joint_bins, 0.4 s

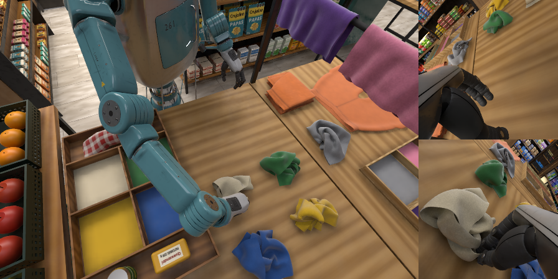R joints 62 32 -31 32 79 -68 -79, 616 -380 773, 4 -3 -100, 57 82 0, 0, tips 11 40 125, 21 48 125, 4 52 126. L joints 11 15 -47 137 -12 -99 38, 349 74 823, 0 0 -100, -99 13 0, 49, tips 15 -15 124, 21 -79 125, 4 -79 125. Torso joints 273. Base. Camera 605 -533 1379, -26 47 -85, 84 54 4

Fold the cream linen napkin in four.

112 147 132 183 126 123 168 0 128 128 128 128 128 128 128 128 128 128 128 128 128 128 128 128 131 128 128 128 128 128 128 128 128 128 128 128 128 128
